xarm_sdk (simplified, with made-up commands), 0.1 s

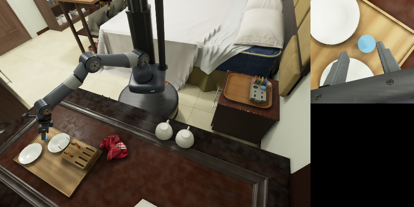R 606 -531 193, 24 -43 -87, -87 -48 0, 49. Base. Camera 1048 239 996, -65 -11 -75, -8 99 -8
arm.set_servo_cartesian([606.0, -531.3, 192.6, -179.8, -29.8, -61.1])
arm.set_gripper_position(377)
base.move(0.0, 0.0, 0.0)

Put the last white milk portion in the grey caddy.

arm.set_servo_cartesian([607.2, -532.4, 182.3, -179.8, -30.1, -60.9])
base.move(0.0, 0.1, 0.0)
